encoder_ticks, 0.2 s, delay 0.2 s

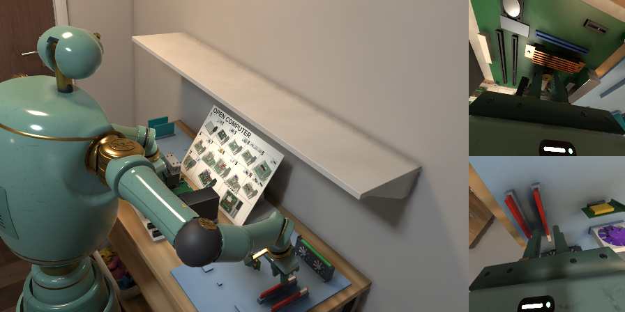R joints 93 103 -108 104 97 -61 -147, 348 -587 79, 26 -6 -96, 23 97 0, 25. L joints 55 13 -75 113 80 -129 -61, 398 -6 61, 29 -5 -96, 19 98 0, 18. Torso joints 301. Base. Camera -404 -942 964, 68 51 -53, 66 -75 11
3104,3222,822,3230,3154,1355,381,25,2673,2198,1200,3335,2963,576,1354,18,301,0,0,2048

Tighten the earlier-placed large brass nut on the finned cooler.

3104,3222,822,3230,3153,1355,382,25,2672,2209,1204,3342,2953,603,1282,0,301,0,0,2048
